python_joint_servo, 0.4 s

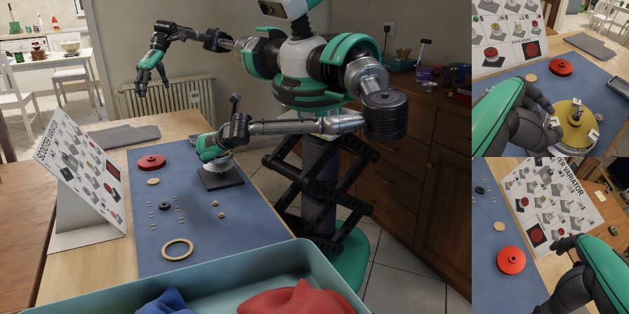R joints 148 84 -117 117 94 -69 14, 490 -308 263, 0 0 -100, 94 35 0, 96, tips 15 -12 123, 24 105 124, 6 106 125, -10 40 66, -21 40 59. L joints 88 58 -86 109 122 -41 7, 456 37 131, -46 -56 -69, -78 63 1, 11, tips 15 -28 124, 15 -65 126, 6 -43 74, -10 -40 66, -21 -39 60. Torso joints 177. Base. Camera 913 922 572, -47 -78 -43, -84 54 -6
right.servo_j([2.580, 1.470, -2.038, 2.049, 1.640, -1.199, 0.243])
right.gripper.move(0.096)
right.move_thumb(0.015, -0.012, 0.123)
right.move_index(0.024, 0.105, 0.124)
right.move_middle(0.006, 0.106, 0.125)
right.move_ring(-0.010, 0.040, 0.066)
right.move_little(-0.021, 0.040, 0.059)
left.servo_j([1.528, 1.019, -1.509, 1.905, 2.128, -0.713, 0.126])
left.gripper.move(0.011)
left.move_thumb(0.015, -0.028, 0.124)
left.move_index(0.015, -0.065, 0.126)
left.move_middle(0.006, -0.043, 0.074)
left.move_ring(-0.010, -0.040, 0.066)
left.move_little(-0.021, -0.039, 0.060)
torso.move(0.177)
base.move(0.000, 0.000, 0.000)

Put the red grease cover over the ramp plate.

right.servo_j([2.525, 1.450, -2.060, 2.060, 1.590, -1.130, 0.282])
right.gripper.move(0.066)
right.move_thumb(0.015, 0.008, 0.125)
right.move_index(0.023, 0.085, 0.126)
right.move_middle(0.006, 0.088, 0.125)
right.move_ring(-0.010, 0.040, 0.065)
left.servo_j([1.585, 1.071, -1.488, 1.949, 2.101, -0.754, 0.188])
left.move_thumb(0.015, -0.029, 0.125)
left.move_ring(-0.010, -0.041, 0.065)
